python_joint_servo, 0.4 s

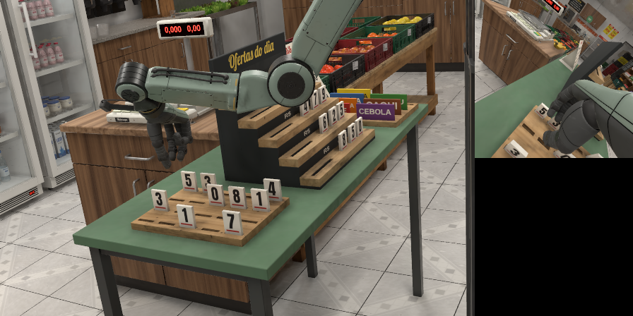R joints -12 27 75 -40 -112 97, 633 -17 922, -1 -4 -100, -13 -99 4, 28, tips 19 33 149, 31 80 150, 8 80 149, -13 48 80. Torso joints 739. Base. Camera 19 1319 1391, 30 -90 -32, -95 -27 -13
arm.servo_j([-0.207, 0.479, 1.308, -0.696, -1.949, 1.693])
arm.gripper.move(0.028)
arm.move_thumb(0.019, 0.033, 0.149)
arm.move_index(0.031, 0.080, 0.150)
arm.move_middle(0.008, 0.080, 0.149)
arm.move_ring(-0.013, 0.048, 0.080)
torso.move(0.739)
base.move(0.000, 0.000, 0.000)

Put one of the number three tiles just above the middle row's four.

arm.servo_j([-0.244, 0.616, 0.980, -0.617, -1.885, 1.943])
arm.move_thumb(0.019, 0.032, 0.149)
arm.move_ring(-0.014, 0.049, 0.079)
